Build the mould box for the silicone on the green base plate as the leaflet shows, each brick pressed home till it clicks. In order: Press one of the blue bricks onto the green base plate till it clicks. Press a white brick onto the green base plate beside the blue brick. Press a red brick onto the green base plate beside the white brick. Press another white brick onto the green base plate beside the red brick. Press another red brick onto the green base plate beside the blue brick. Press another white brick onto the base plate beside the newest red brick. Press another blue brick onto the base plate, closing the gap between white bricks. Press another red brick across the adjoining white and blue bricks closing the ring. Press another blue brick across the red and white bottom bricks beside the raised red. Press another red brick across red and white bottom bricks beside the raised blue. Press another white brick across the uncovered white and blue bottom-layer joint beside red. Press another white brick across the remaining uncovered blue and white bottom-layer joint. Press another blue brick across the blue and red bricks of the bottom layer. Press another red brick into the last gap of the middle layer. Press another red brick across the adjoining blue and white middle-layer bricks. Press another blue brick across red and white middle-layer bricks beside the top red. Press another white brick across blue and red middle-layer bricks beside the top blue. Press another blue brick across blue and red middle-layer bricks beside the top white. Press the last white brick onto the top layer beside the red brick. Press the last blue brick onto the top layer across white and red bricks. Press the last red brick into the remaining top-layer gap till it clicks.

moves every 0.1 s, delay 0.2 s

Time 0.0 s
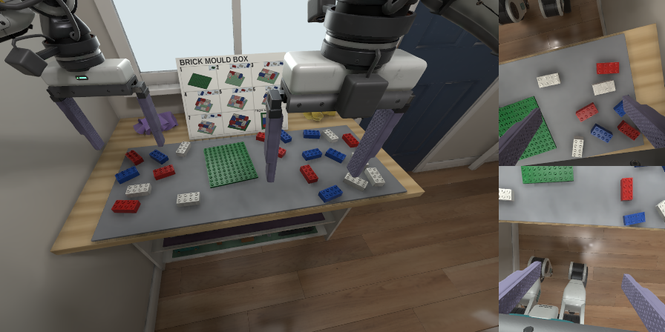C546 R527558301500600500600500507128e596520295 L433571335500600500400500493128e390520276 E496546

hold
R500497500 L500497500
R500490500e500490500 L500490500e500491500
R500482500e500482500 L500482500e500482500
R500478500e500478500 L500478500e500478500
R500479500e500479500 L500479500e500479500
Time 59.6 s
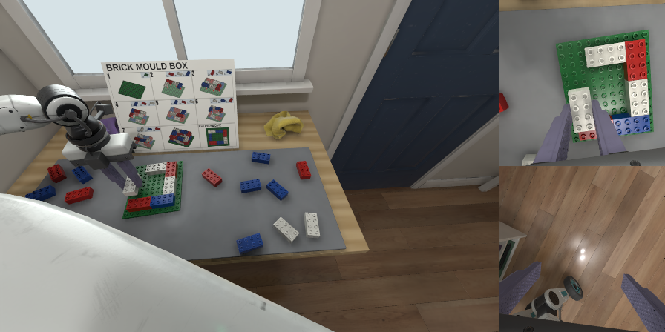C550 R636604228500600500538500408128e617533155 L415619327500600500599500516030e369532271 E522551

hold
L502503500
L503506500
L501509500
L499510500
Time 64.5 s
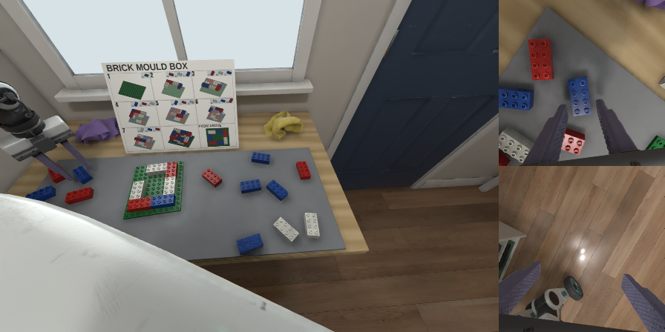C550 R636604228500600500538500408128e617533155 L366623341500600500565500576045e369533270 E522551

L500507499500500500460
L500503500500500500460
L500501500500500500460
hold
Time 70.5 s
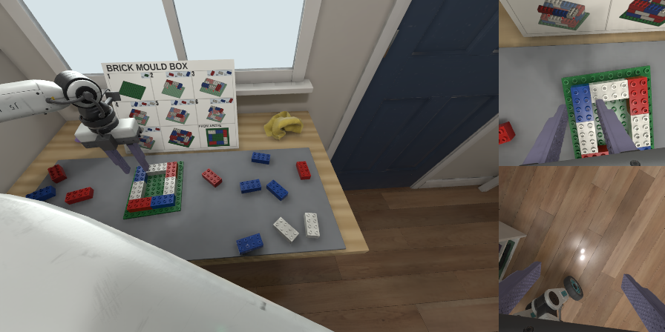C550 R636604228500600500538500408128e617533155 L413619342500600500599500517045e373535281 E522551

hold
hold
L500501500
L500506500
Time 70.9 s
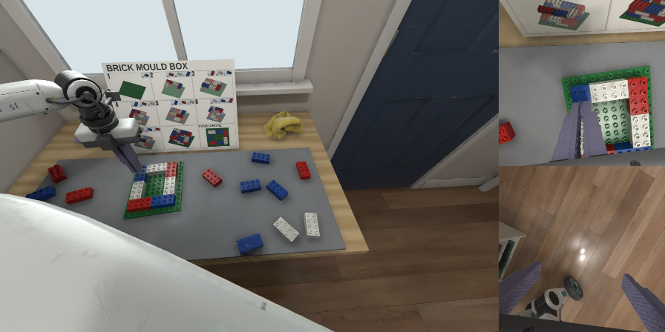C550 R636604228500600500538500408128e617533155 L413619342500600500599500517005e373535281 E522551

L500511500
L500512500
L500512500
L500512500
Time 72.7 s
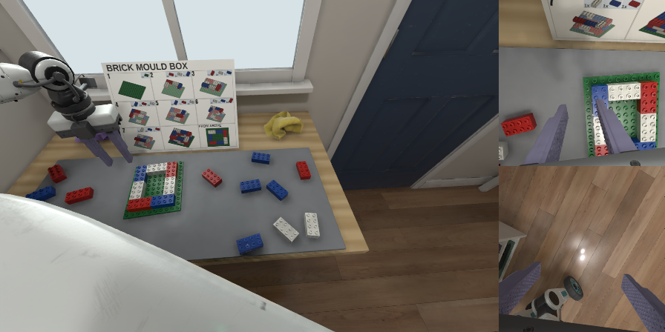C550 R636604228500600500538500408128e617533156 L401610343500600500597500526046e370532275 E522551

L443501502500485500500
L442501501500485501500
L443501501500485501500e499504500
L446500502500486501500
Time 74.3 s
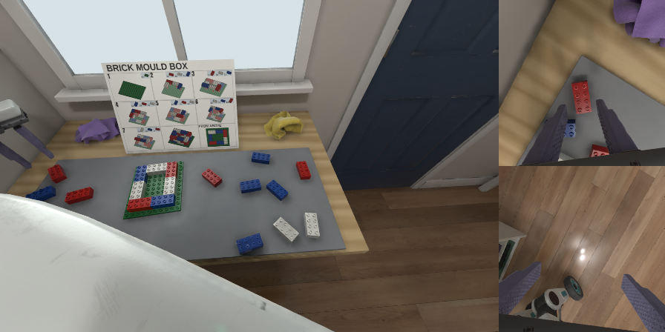C550 R636604228500600500538500408128e617533156 L341613345500600500573500569046e371533277 E522551

L500524500
L499518501
L499512501
L499507500500500500460
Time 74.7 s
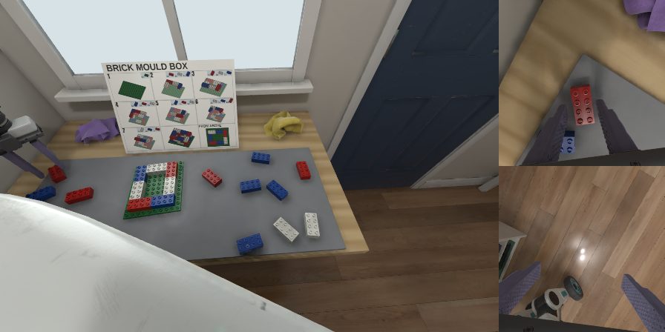C550 R636604228500600500538500408128e617533155 L341624345501600500572500569046e372535280 E522551

L499503500500500501460
L500500500500500500460
hold
L500500500500500500464
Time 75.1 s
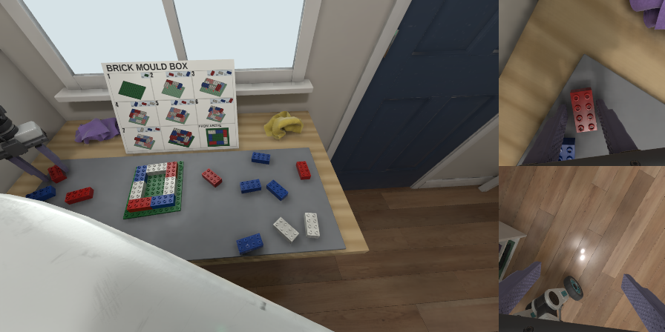C550 R636604228500600500538500408128e617533156 L341628345500600500572500569046e373536282 E522551

hold
L500498500
L500488500
L502475499500499500500
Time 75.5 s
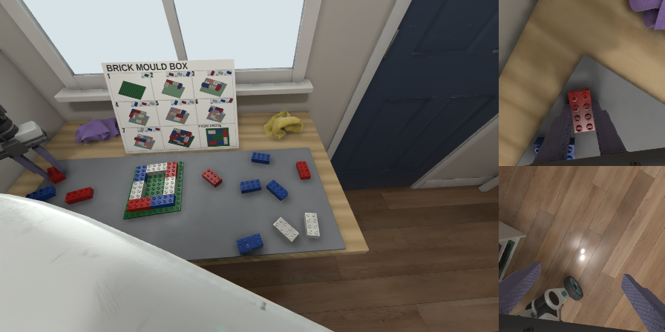C550 R636604228500600500538500408128e617533155 L341628345500600500572500569030e373536282 E522551

L510464499500494500500
L521461499500489500500
L538471500500485500500
L554484500499481499500
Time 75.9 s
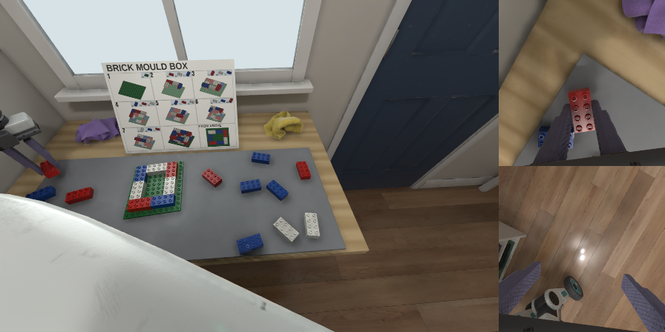C550 R636604228500600500538500408128e617533156 L343618345500600500570500572030e371533277 E522551

L561494501499477499500e497500494
L562499503500475499500
L564501504500475499500
L565501503499475499500
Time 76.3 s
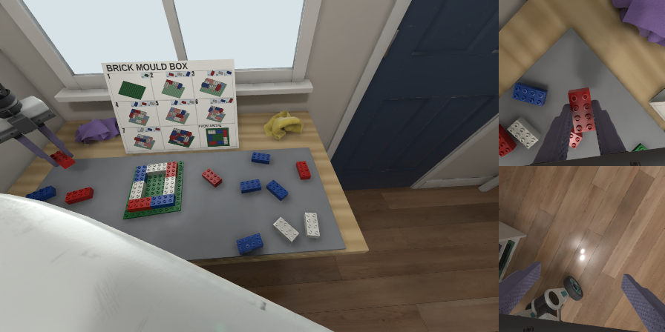C550 R636604228500600500538500408128e617533156 L363610345499600500547500588030e369531270 E522551

L564501503499475499500
L563501501500477499500
L558503501500480499500
L551505501500484499500
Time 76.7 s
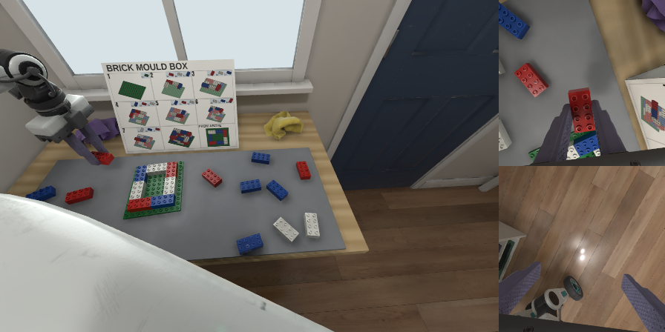C550 R636604228500600500538500408128e617533156 L391610346499600500511500599030e370532275 E522551

L538508501500488499500
L525510500500492499500
L513508500
hold
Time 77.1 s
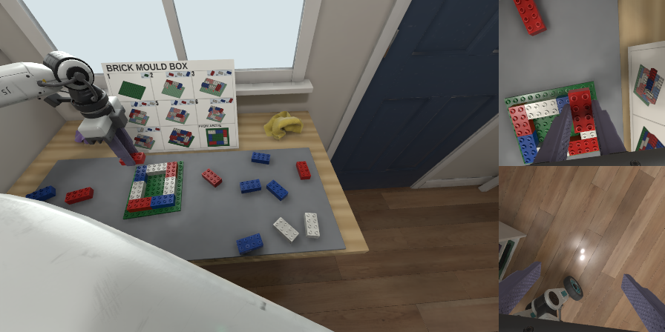C550 R636604228500600500538500408128e617533155 L413612346500600501486499599030e374535283 E522551

hold
hold
hold
L500505501
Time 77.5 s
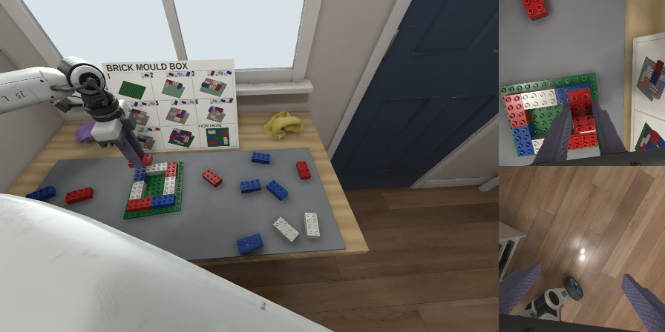C550 R636604228500600500538500408128e617533156 L417614346500600500483500599030e375536285 E522551

L500511501
L500514501
L500513502
L501510502
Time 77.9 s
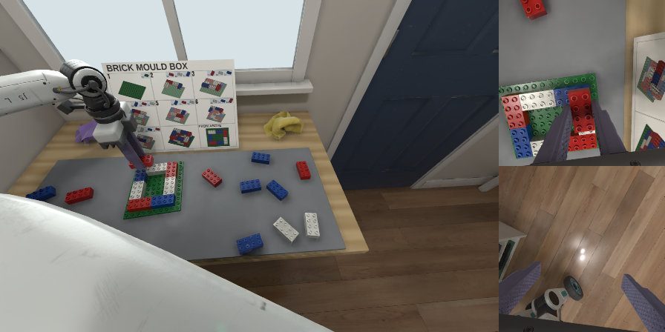C550 R636604228500600500538500408128e617533156 L417616346500600500483500599030e375536285 E522551

L501508500
L501504497
L500501495
L498501500
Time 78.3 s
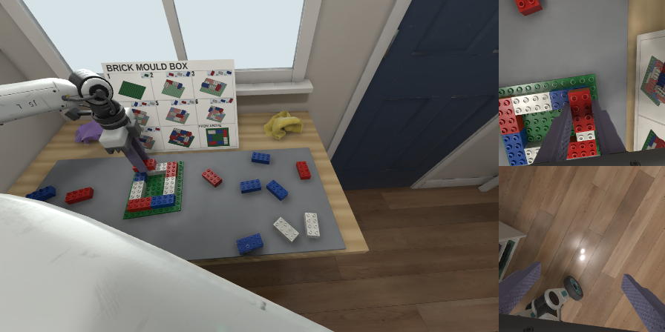C550 R636604228500600500538500408128e617533155 L417621347500600500483500599030e376537286 E522551

L497501505
L498501501
L499501495
L500501497
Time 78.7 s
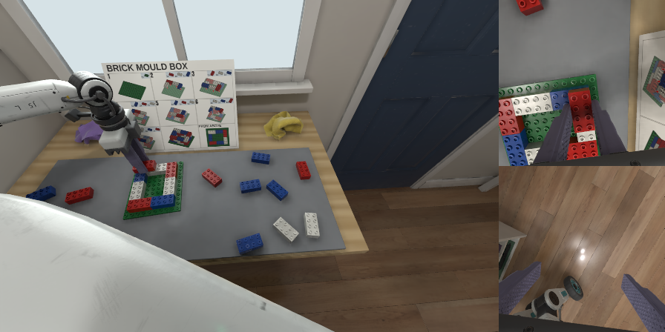C550 R636604228500600500538500408128e617533156 L416621347501600500483500599030e375537286 E522551

L501503504
L501509504
L500514503
L500515502
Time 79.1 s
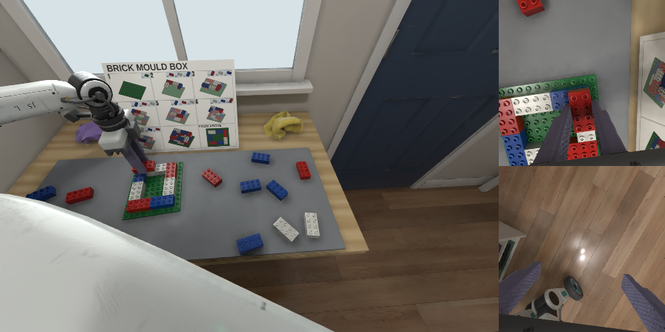C550 R636604229500600500538500408128e617533156 L416621347500600500483500599030e375537286 E522551

hold
hold
L500507502
L500502503500500500515
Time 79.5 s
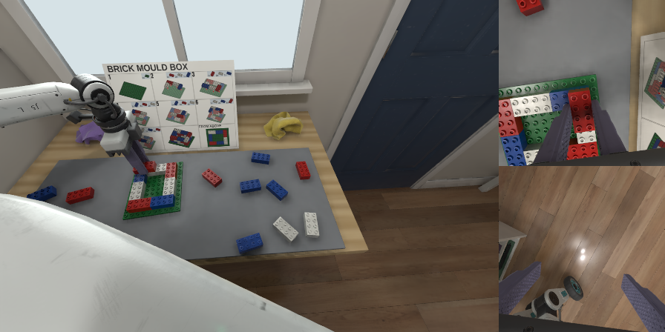C550 R635605229500600501538501408128e616533156 L416622347500600501483499599030e375537287 E522551

L501501503
hold
hold
hold
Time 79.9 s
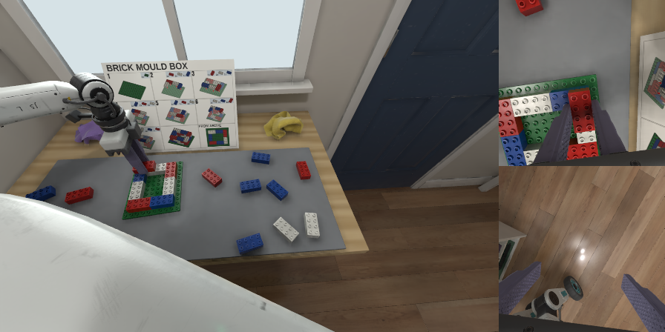C550 R636604228500600500538500408128e617533156 L416622346500600500483500599030e375537286 E522551

hold
L500498500
L500488500
L498477500
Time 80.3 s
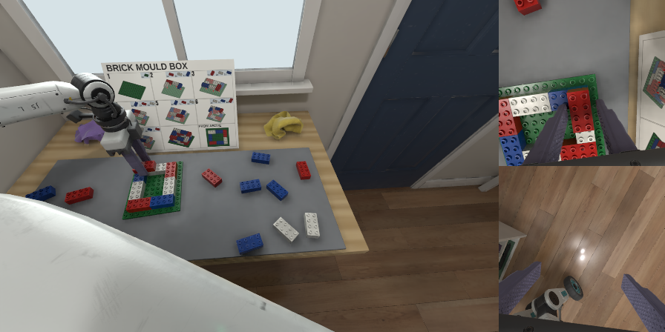C550 R636604228500600500538500408128e617533156 L417622347500600500483500599045e376537286 E522551

L485472496500498500500
L469474490499495500500
L454483485500492500500
L446493482500491500500e486489464
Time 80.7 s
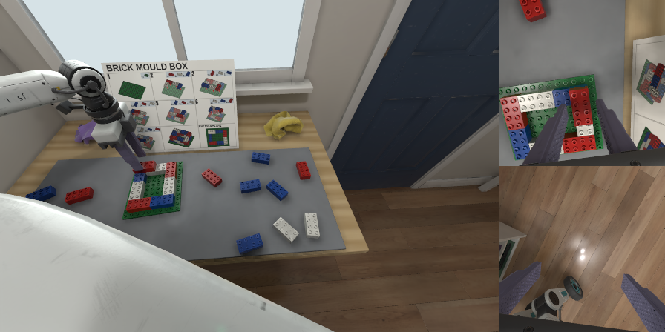C550 R636604228500600500538500408128e617533155 L414614346500600501482499598045e374535283 E522551

L442498481500490500500e489491465
L442499482500489500500e492493469
L442499480499489500500
L443499479500489500500
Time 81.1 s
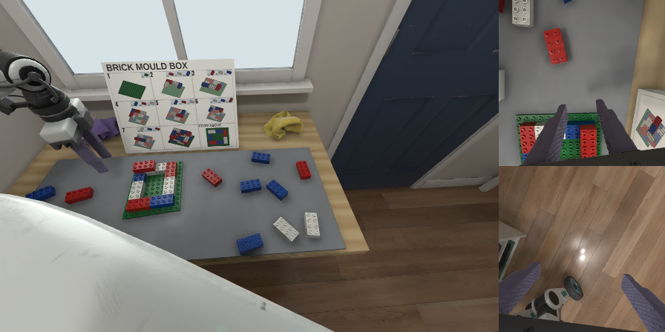C550 R636604228500600500538500408128e617533155 L392609339500600501469499595045e368530268 E522551

L443499481500489500500
L444500483500490501500
L448502485500492501500e499500490
L453502486500493501500e499503494
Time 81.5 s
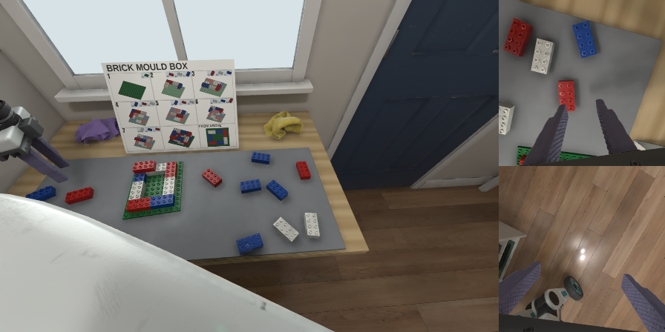C550 R636604228500600500538500408128e617533156 L366609331501600500454500589045e366527257 E522551

L463503489500495500500
L473504492500497501500
L486503496
hold
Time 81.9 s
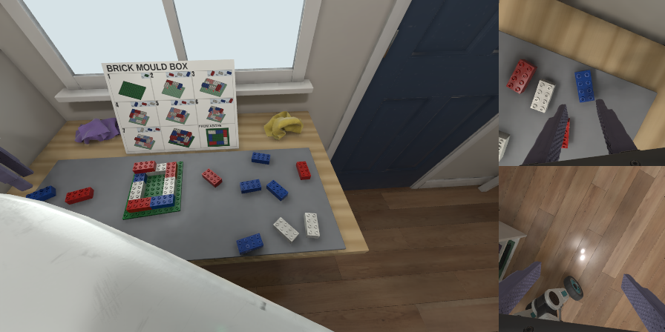C550 R636604228500600500538500408128e617533156 L346610325501600500445500583045e366527254 E522551

hold
hold
L500512501
L499524502
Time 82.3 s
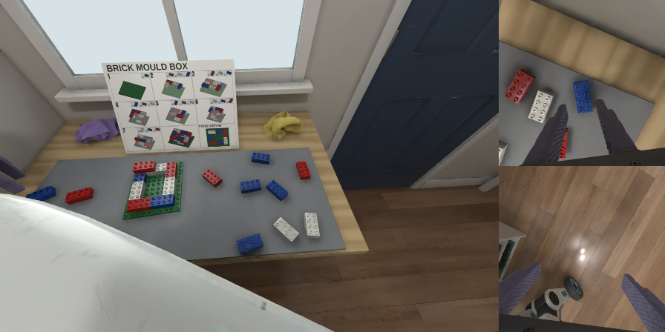C550 R636604228500600500538500408128e617533155 L342610324500600500444500583045e366527254 E522551

L499529502
L499528501
L499524500500500500500
L499519499
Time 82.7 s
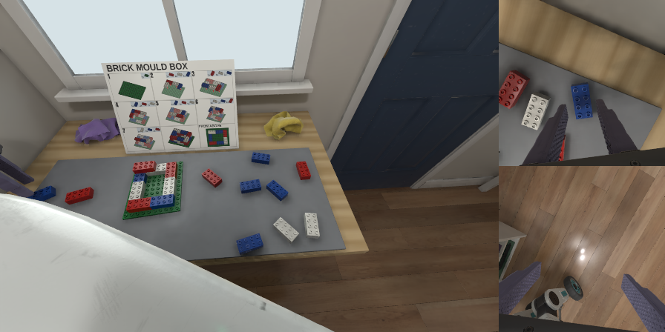C550 R636604228500600500538500408128e617533155 L342619324500600500444500583045e366528257 E522551

L500513499
L500508500500500500460
L500503500500500500460
L500501500500500500460
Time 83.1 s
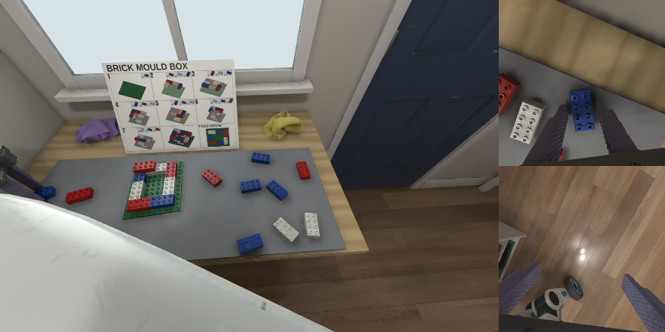C550 R636604228500600500538500408128e617533155 L342628324500600500444500583045e367529260 E522551

hold
L500500500500500500463
hold
L500498500
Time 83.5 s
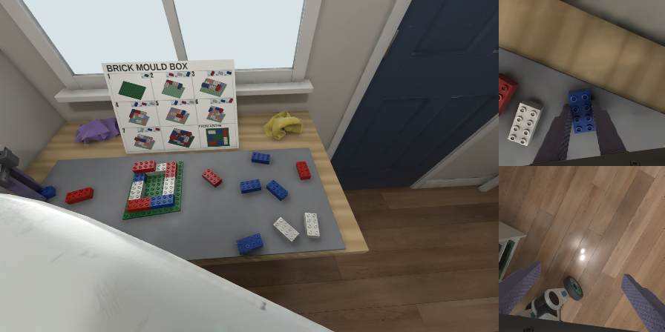C550 R636604228500600500538500408128e617533156 L342628324500600500444500583030e367530261 E522551

L500488500
L501477500e499498489
L507466502500501500500e499496486
L516461505500503500500e499495489
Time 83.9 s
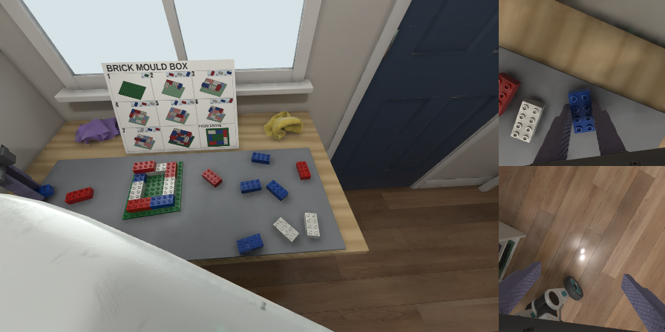C551 R636604228500600500538500408128e617533155 L342625324500600500444500583030e367529260 E522551

L532469509499505500500e500496493
L546482512499506499500
L554492516500507499500
L557498516500508499500
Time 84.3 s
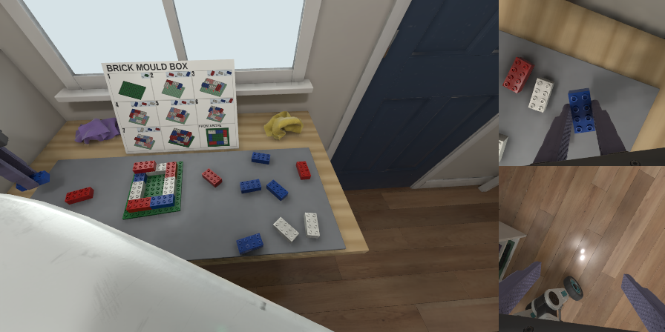C550 R636604228500600500538500408128e617533156 L352611327499600500448499585030e366527255 E522551

L558501515500508499500
L557501515500508499500
L555501516500508500500
L555500516499508500500
